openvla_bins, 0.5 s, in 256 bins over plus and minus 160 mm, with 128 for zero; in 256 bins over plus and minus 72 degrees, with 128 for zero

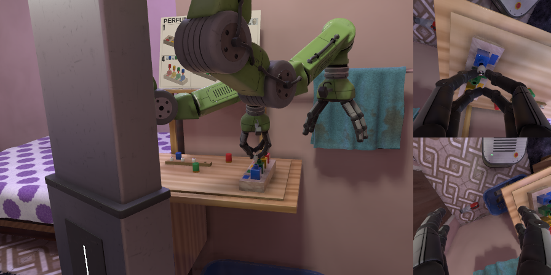R 350 -14 952, 6 96 26, -76 -13 64, 126, tips 18 -74 147, 18 74 147, -18 74 147, -18 -74 147. L 162 50 1172, 5 87 49, -100 3 4, 9, tips 19 10 146, 18 -14 146, -18 -4 144, -18 7 144. Base. Camera 472, -4 -97 -24

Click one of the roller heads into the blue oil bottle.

128 128 128 128 128 128 255 128 128 128 128 128 128 128 128 128 128 128 128 128 136 131 128 128 128 0 128 128 128 128 128 128 128 128 128 128 128 128 128 128 128
